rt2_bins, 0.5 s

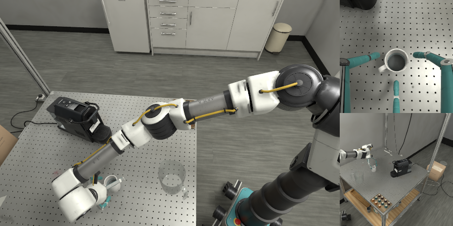R 449 -638 64, -40 -27 -87, -12 96 -24, 95, tips 0 -54 200, 47 27 200, -46 27 199. Base. Camera 505 -241 944, -49 -39 -78, -61 79 -1

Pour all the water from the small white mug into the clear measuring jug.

0 125 126 123 128 128 128 135 128 131 128 126 126 128 132 127 128 128 128 128
